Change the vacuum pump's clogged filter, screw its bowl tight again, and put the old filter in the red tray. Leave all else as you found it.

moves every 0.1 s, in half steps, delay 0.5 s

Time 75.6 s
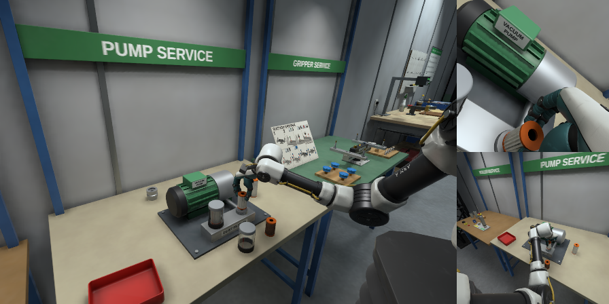C520 R519616442500600500438500579029t515524624i525568625m506568625r490543556l478542551e604586386

hold
hold
Rt503522494i497488497m500490497
R500500498t501509498i499495499m500496499
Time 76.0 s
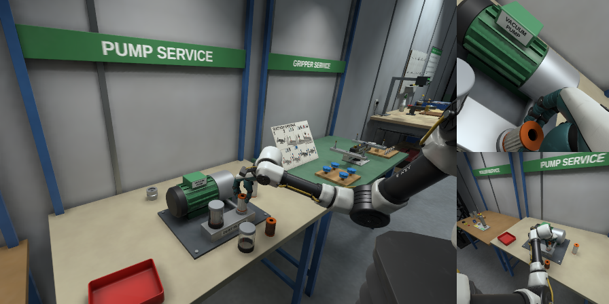C520 R519618442500600500438500579029t515524624i525568625m506568625r490543556l478542551e604587385

Rt500499500i500501500m500501500
R500498498t500497500i501503500m500503500
Rt500496500i500505500m500505500
R498492498t500487500i500514500m500514500r500498504l500499503
R498476498t500477500i499524500m500524500r500499504
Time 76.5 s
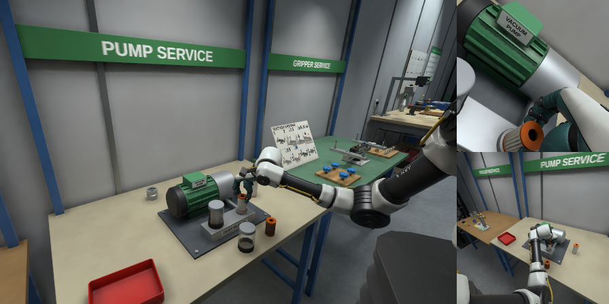C520 R519618442500600500438500579030t515524625i524568625m506568625r490543556l478542551e604587385

R499456494502498500500t500476500i499524500m500525500r500498507l501498506
R502440480500496500500r500500504l500499503
R504440460500494500500t500493499r500500504l500500503
R506466434500492500500r500500502l500500502
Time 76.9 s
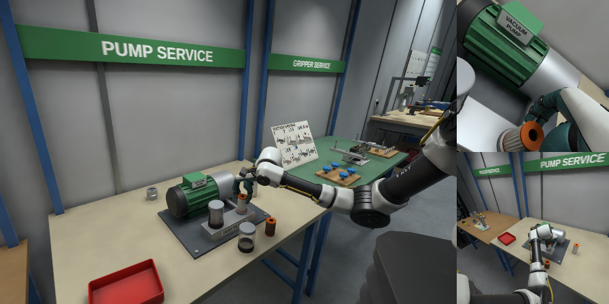C520 R519618442500600500438500579038t515520625i525573625m506572625r490543556l478542551e604587385

R506498411500492500500r500500502
R506522403500494498500
R506530403500494498500r500499501l501500501
R505532409500494500500r500499501
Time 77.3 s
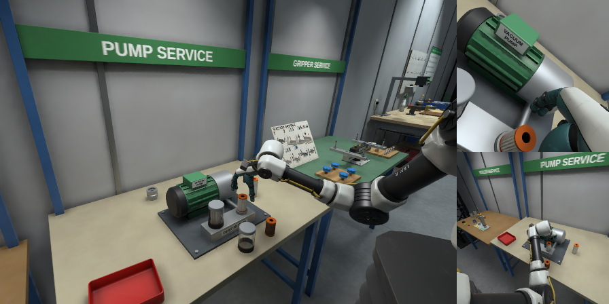C520 R519608438500600500437500577089t515494625i524599626m506599625r490541563l478540556e604585387

R506528424500494500500
R504522442r500500501l500499501
R502512462r500500501
R500506480
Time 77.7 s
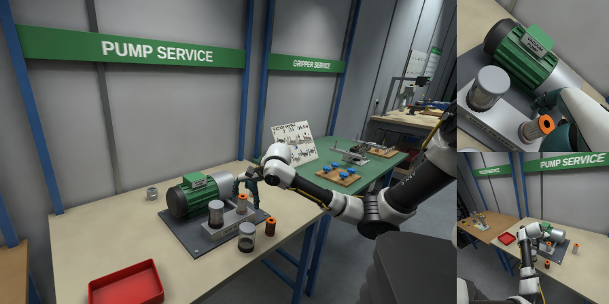C520 R520610423500600501434500575090t515494624i524599626m506599625r490541564l478540558e605591378

hold
hold
hold
hold
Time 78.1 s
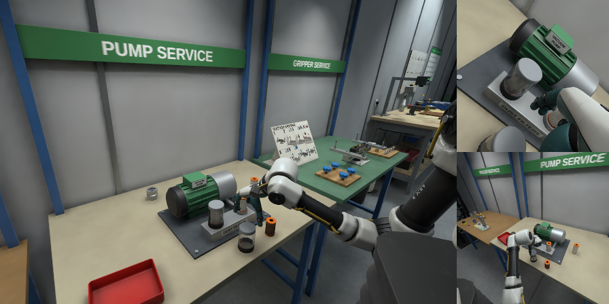C520 R521616409500600501431499573090t515494624i524599626m506599625r490540566l479539559e606597361

hold
hold
R496498497
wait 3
R500510498t500506500i500496500m501495500
R500524498
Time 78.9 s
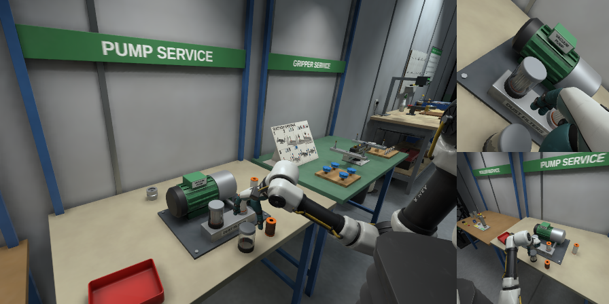C520 R521616407500600500431500572090t515494624i524599626m506599625r490540566l478539559e605598358

R500538498i500496500m500495500
R500544498t500504501i500499500
R500538498t500501500i500499500
R500528498
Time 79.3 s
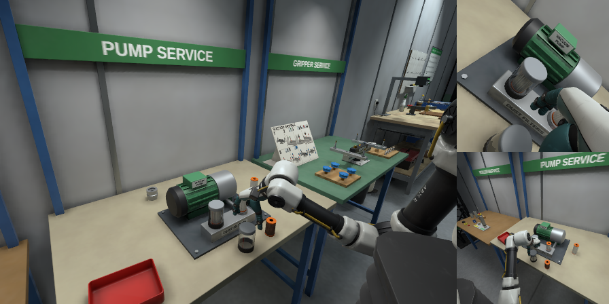C520 R521617407500600501431500572090t515494624i524599626m506599625r490540566l478539559e605598358

R500514498t500499500
hold
hold
R498496498498498500500
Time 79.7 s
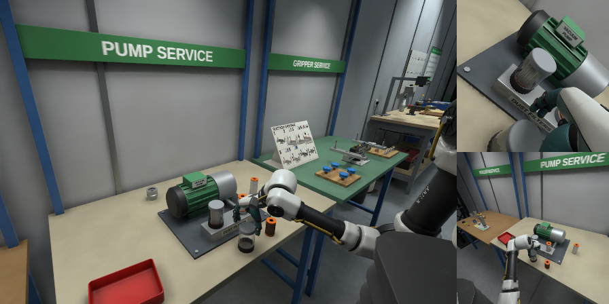C520 R521625407500600500431500572078t515501625i523594626m506594625r490540566l478539560e607598356

hold
R498496500500500500500
Rt500504500i500496500m500495500
hold
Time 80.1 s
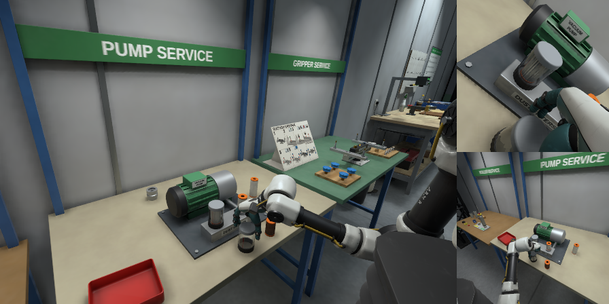C520 R521628407500600500431500572078t515500625i523594626m506594625r490540566l478539560e608598355

Ri500496500m500495500
Rt500503500i500496500m500495500
Rt500503500i500496500m500495500
Rt500503500i500496500m500495500
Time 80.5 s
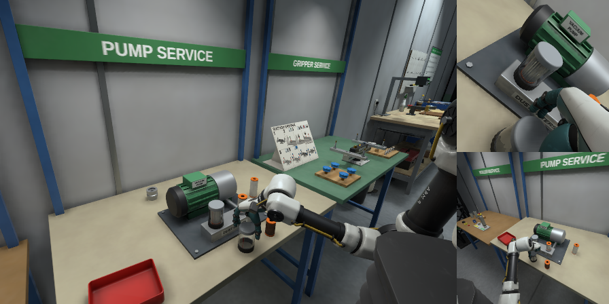C520 R521628407500600500431500572078t515500625i523594626m506594625r490540566l479539560e608598356

Rt500503500i500496500m500495500
Rt500503500i500496500m500495500
Rt500504500i500496500m500495500
Rt500504500i500496500m500495500
